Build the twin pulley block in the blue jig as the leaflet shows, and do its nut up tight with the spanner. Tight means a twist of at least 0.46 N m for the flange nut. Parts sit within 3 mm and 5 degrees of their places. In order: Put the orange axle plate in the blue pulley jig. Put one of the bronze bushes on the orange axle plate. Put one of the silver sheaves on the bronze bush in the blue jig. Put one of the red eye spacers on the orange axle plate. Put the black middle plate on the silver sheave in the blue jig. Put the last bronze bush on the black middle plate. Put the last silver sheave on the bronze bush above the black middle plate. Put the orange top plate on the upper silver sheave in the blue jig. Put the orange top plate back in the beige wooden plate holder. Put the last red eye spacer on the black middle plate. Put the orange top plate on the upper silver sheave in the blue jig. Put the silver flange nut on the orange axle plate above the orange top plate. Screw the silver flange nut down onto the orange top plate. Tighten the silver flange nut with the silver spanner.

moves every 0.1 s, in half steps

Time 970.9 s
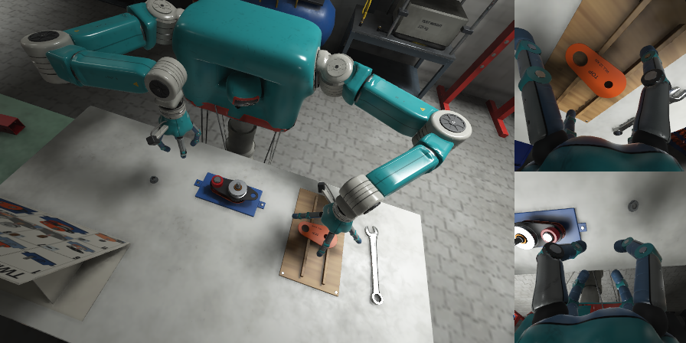C555 R461637360500600499461501592055t500466623i534500623m500535623r466500623e393592383 L572660311500600500534500594126t500573623i595500610m500428624r404500609e630596353

R401496546502508501500e414498579
R402494544500508500500
R399496545500508500500
R400500543502508501500
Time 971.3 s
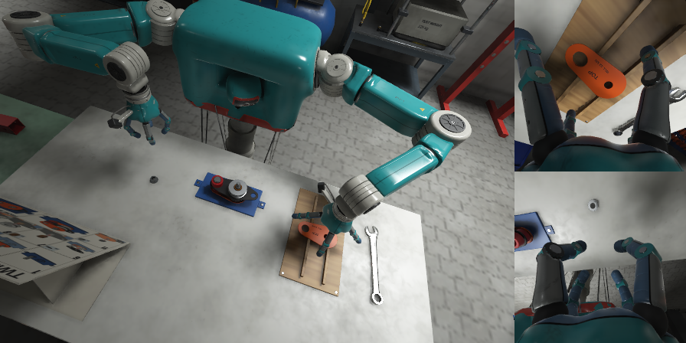C555 R441636369500600499467501594055t500466623i534500623m500535623r466500623e375592403 L572660311500600500534500594126t500573623i595500610m500428624r404500609e630596353

R401500541502508501500
R401502541500508500500
R410508540500506500500
R442522528
